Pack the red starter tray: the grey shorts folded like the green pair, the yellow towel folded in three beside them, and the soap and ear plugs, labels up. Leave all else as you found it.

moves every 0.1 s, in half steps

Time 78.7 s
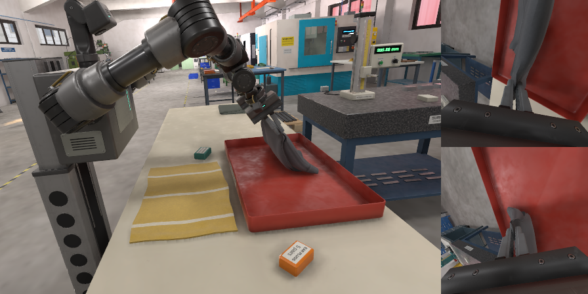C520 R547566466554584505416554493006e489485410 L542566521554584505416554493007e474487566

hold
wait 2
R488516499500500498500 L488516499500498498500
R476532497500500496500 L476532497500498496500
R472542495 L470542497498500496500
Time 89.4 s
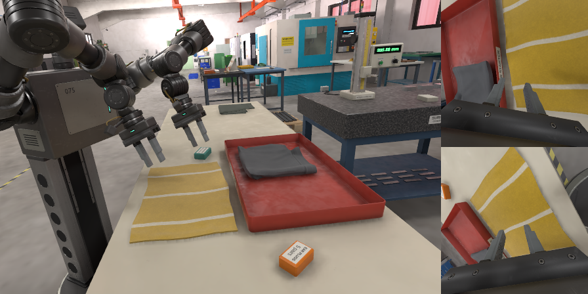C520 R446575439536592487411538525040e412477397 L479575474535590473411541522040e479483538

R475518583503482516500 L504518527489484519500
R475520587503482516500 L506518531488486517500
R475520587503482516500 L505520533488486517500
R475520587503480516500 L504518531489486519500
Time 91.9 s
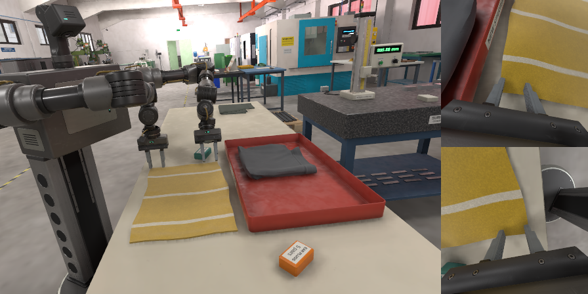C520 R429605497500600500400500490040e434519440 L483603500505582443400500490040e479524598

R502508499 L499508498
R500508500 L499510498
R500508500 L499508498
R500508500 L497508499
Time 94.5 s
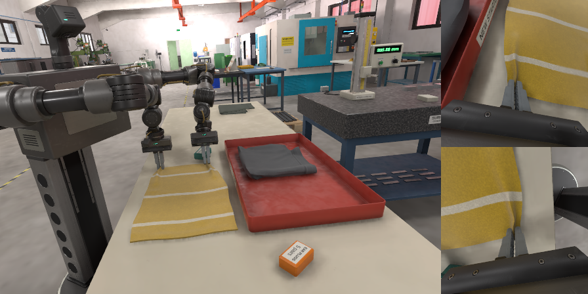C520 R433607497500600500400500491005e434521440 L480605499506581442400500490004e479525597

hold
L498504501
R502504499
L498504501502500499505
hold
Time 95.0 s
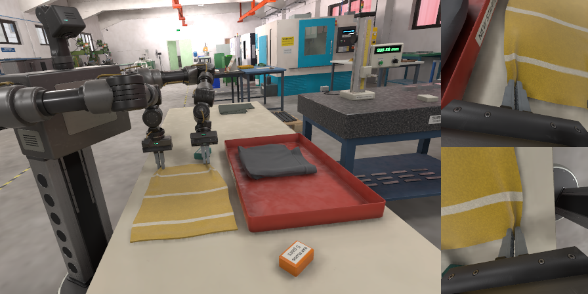C520 R433607497500600500400500491005e434521440 L479605499506582442400500490004e479525597

hold
hold
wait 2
R501488506503500501500e499478498 L500488496503500501500
R502470508506500499500e496454497 L500470491505500502500
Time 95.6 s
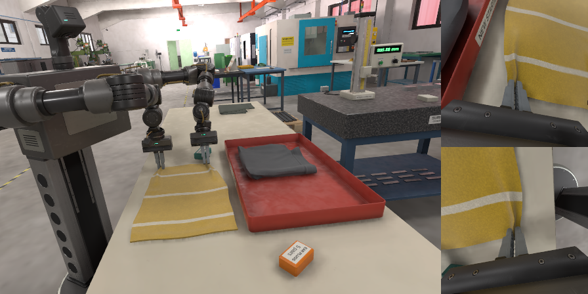C520 R433606497500600500400500491005e434520440 L479605499506582443400500490004e480525596

R503454492511500499500e494434469 L502454477510500502500
R502446472515500499500e493438437 L504448467514500502500
R503444459515500499500 L505448458518500500500
R505446458515500499500 L506448457518500500500
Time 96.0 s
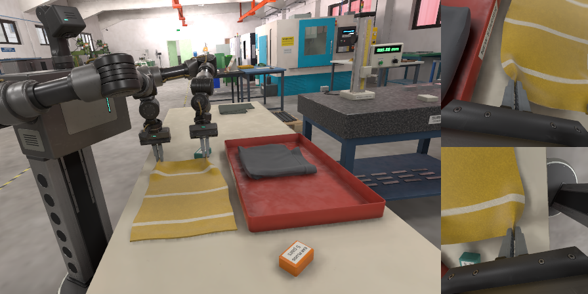C520 R434596493501600509400502491005e433508429 L480595493505587451400500490004e484514585

R504446463515502499500 L506448462516500501500
R505448464515502499500 L505450464516500501500
R505452460517500499500 L505454460516500501500
R507460453517500499500 L507462453519500502500
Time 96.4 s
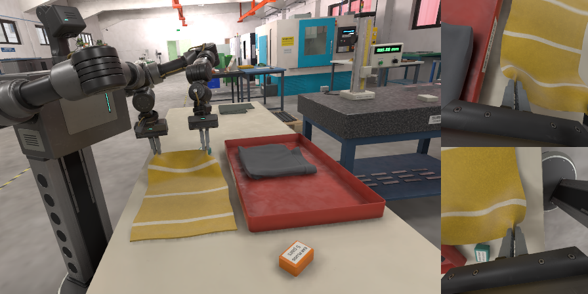C520 R435585485502598520400504492004e429504412 L481584485504592461400500491004e486502570

R506466451517500499500 L506468451519500502500
R507466453517500499500 L506468451519500502500
R506464455517502499500 L507466455518500500500
R506468455518502500500 L506472455518500500500
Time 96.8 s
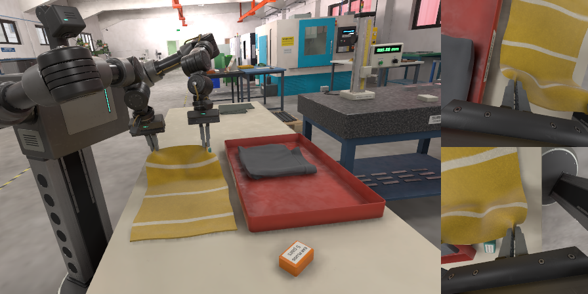C520 R436577475504595532400506493004e422504394 L483578475502596474400500491004e485493552

R506490455518500500500 L506492455518500500500
R506516455519500502500 L506518455521500501500
R507528455519500502500 L507532455521500501500
R509532454519500502500 L508536456519500502500
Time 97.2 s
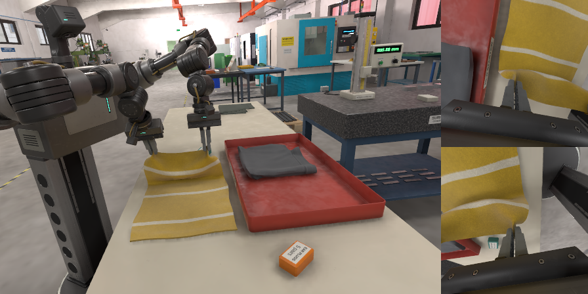C520 R437578467503590543400506494004e414512378 L484578467501599486400500490004e482492533

R506536453518500500500 L505538464518500500500e480510415
R505542454518502500500 L503542474518500500500e480518421
R507546453518502500500 L504546476518500500500e479528423
R508546452518500500500 L506548475518500500500
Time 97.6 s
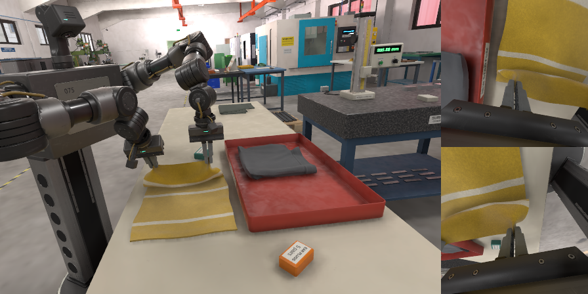C520 R438586458502584555400506495004e404525365 L485587460500600499400500490004e478496516

R508542452516500501500 L506544466516500501500
R506538451513500500500 L506538457513500500500
R504536452512502501500 L505536454513500500500
R505534454512502501500 L506534455513500499500
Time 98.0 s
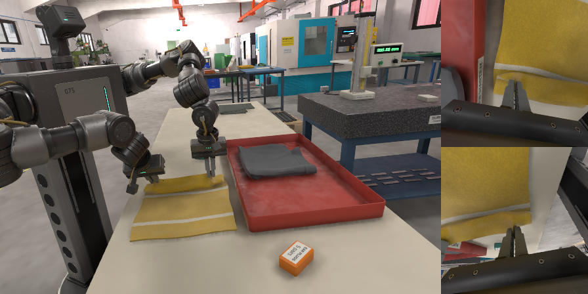C520 R440595446501577564400505495004e395534358 L486597451498599512400499490004e470504498

R505526460 L504524461508500498500
R505516469504500500500 L505516469504500500500
R503510474503500501500 L506510475
R502508477503500501500 L502510477502500499500
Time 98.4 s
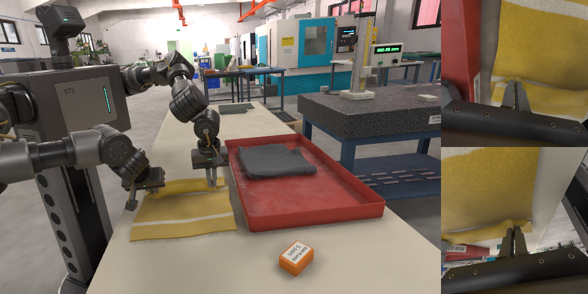C520 R441599439501573568400505496004e390537356 L487601444498599516400500490004e461511486

R501506484 L500506482
hold
R500500500
hold
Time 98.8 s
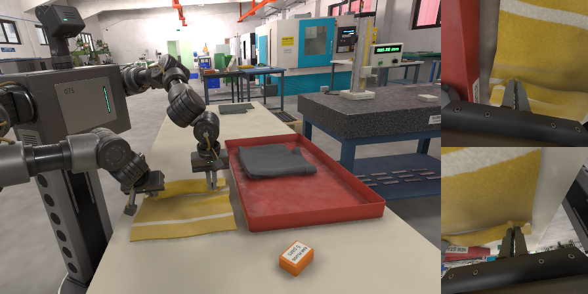C520 R441600437501573568400505496004e389537355 L487601442499598517400500490004e458514482

hold
hold
R501500497
R502500499 L500500500
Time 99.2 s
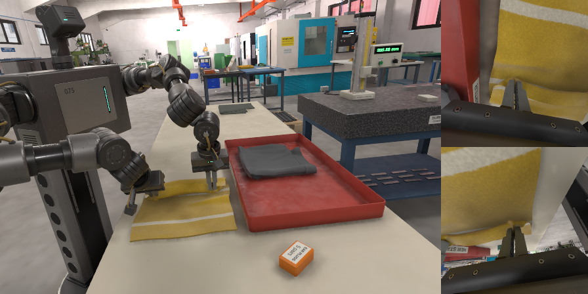C520 R441600437501573568400505496004e389537355 L487601442499599517400500490004e458513483

hold
hold
hold
hold
hold
L500500500
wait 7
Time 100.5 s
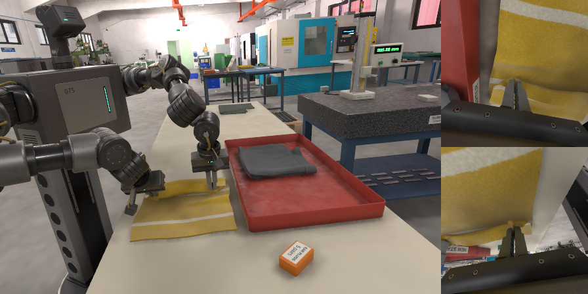C520 R441600437501573568400505496004e389537355 L487601442499599517400500490004e458514482

R496500500500498500520 L504500500500502500521
R491500500501498502535 L509500500498502501536
R488498499 L512500501
R489496494499498503500 L512496497496500500500
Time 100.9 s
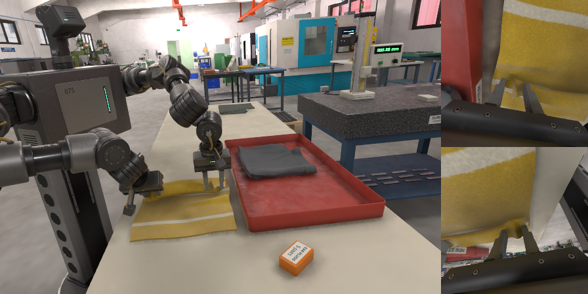C520 R440600436499573568400504495038e389537355 L489601442498599516400500491040e458514483

R493486477 L509486476488500499500
R497476457498498501500 L507476455479498497500
R501472446498498501500 L508470441474498497500
R501470446496498502500 L507468439474500497500
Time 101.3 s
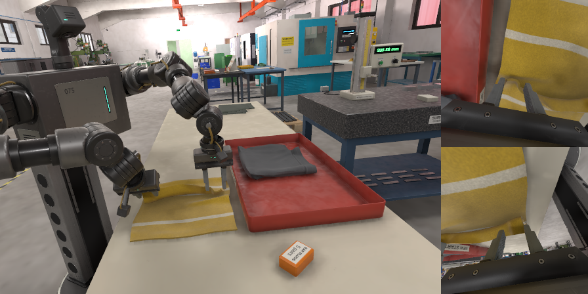C520 R439595427498574567400503493039e386533352 L491597432500600502400500490040e460512485

R505458454490498502500 L503456454475502499500
R506446462486498502500 L499444474478500499500
R510438469483496501500 L496438482479500499500
R509442472484496503500 L495442485481500498500
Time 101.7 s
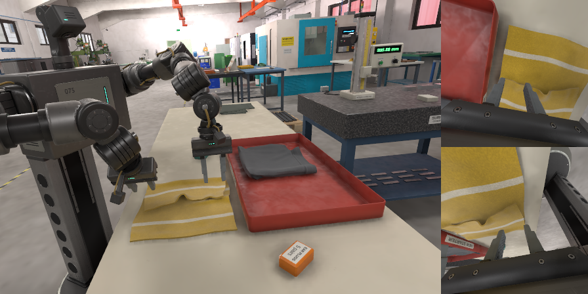C520 R441584419496580560400501491039e386523352 L490586426501599486400500491040e465504491

R504462480490498502500 L497462488488500499500
R500488491
R499500498498500501500
hold
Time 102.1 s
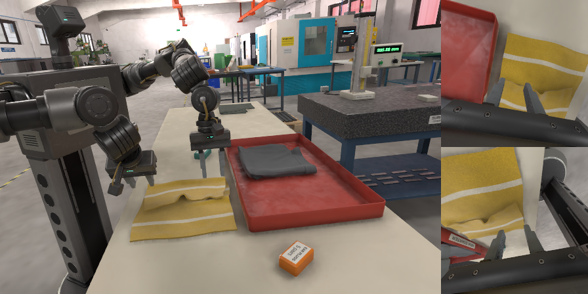C520 R441581417495582557400500491039e387518353 L490582425502599483400500490040e466501494

hold
hold
R500500500
hold
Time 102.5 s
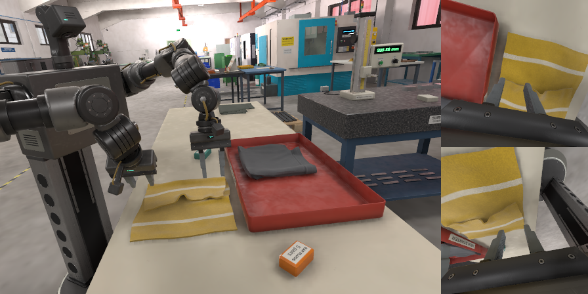C520 R441581417495582557400500491039e387518353 L490582425502599483400500490040e466501494

hold
L499500503
hold
hold
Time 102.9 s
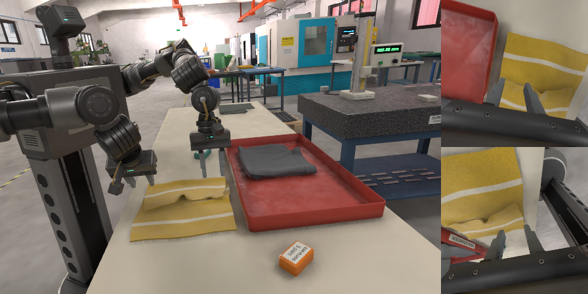C520 R441581417494582557400500491039e387518353 L490582425502599483400500490040e467501495

hold
B504500495
B514500481
B528499465
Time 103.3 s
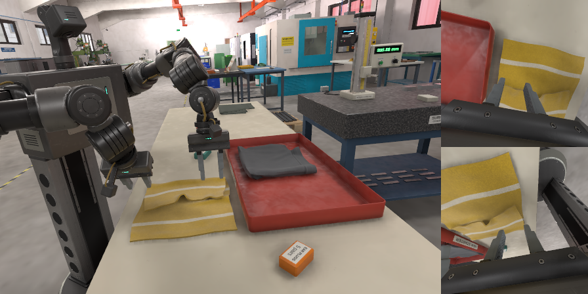C520 R440581414496582557400500494039e384518351 L489582420501598483400500494040e468501490

R500504491 L500504491 B539499456
B543499454
R503502498 B540499457
B530500468
